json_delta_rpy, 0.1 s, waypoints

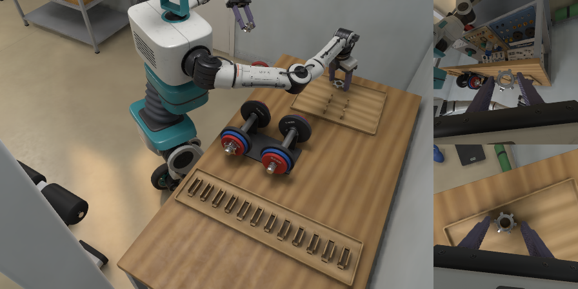R 680 -320 28, 26 0 -97, 0 -100 0, 76. L 540 181 113, -15 -84 -52, 96 -1 -26, 55. Base. Camera -409 -1016 988, 35 55 -76, 84 -55 -1

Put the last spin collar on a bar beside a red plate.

{"right": {"position": {"x": 2.2, "y": -0.2, "z": -6.0}, "rotation": {"roll": 0.2, "pitch": -0.3, "yaw": 0.1}}, "left": {"position": {"x": -0.1, "y": 1.0, "z": 0.8}, "rotation": {"roll": 0.3, "pitch": 0.2, "yaw": -0.2}, "grip": 0.36}}
